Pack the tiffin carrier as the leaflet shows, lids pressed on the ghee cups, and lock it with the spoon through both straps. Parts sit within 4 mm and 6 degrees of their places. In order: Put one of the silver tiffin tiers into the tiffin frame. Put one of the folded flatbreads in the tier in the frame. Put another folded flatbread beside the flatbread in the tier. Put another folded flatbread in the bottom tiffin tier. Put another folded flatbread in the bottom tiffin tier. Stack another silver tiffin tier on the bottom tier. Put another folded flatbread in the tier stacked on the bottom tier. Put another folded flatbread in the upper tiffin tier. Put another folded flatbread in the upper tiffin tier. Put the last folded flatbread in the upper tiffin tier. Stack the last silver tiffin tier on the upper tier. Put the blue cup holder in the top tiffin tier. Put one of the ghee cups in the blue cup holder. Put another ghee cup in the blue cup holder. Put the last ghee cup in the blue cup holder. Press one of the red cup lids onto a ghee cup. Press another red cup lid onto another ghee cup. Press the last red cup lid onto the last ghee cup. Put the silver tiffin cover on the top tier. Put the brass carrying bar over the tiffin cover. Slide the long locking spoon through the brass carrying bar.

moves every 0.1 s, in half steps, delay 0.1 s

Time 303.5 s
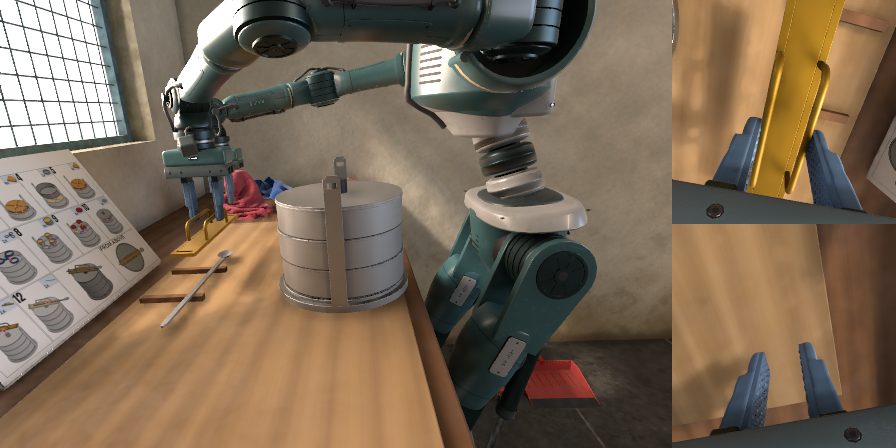C516 R431551490501600500400501506026e496486526 L443545428499600500400499505037e488472371

L508492498
hold
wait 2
B499504500
B496511500
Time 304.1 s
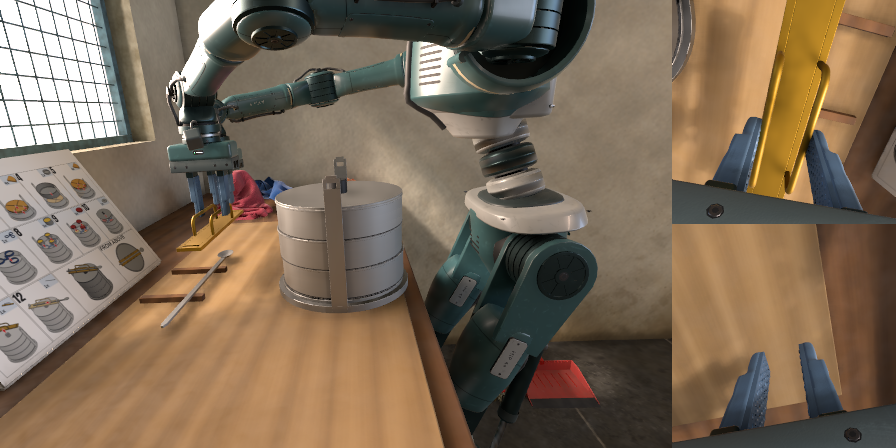C516 R431551490501600500400501506026e496486526 L445543427500600500400500505037e489471369

B493520500
B491526500
B491530500
B490531500
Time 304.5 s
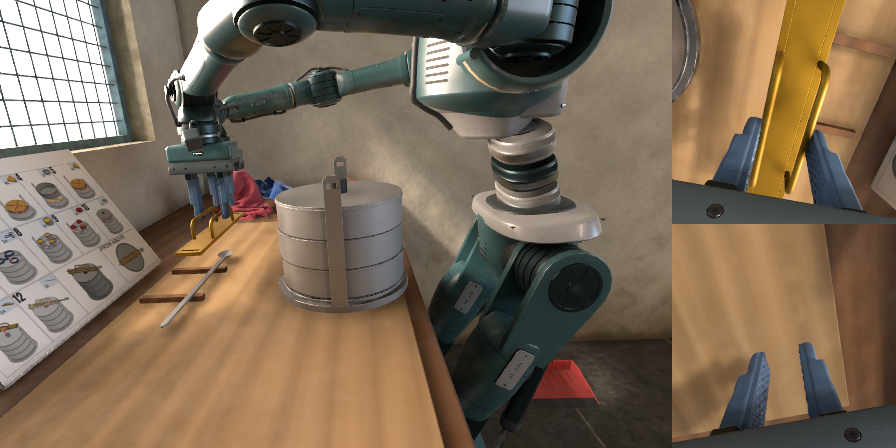C516 R433551483501600500400501506026e498486519 L447543420500600500400500505037e491471362

B490530500
B492526500
B494520499
B496511499
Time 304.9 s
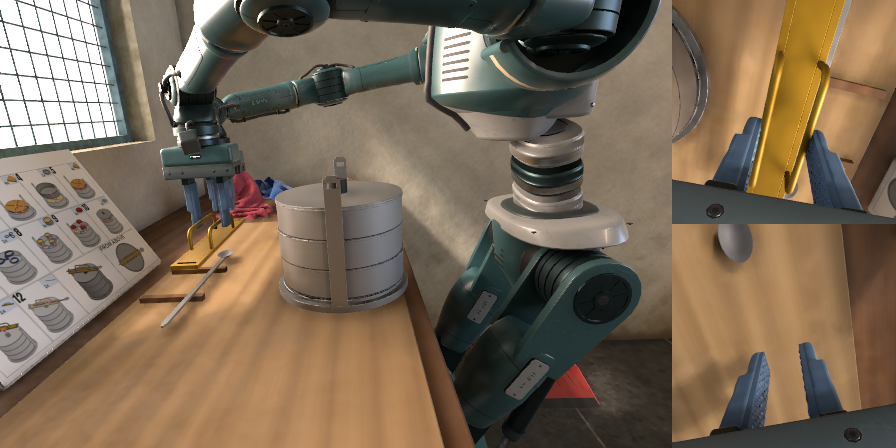C516 R437551470501600500400501506026e502486506 L450543407500600500400500505037e494471349

hold
L500498502498502500500
hold
L500500500500500500500
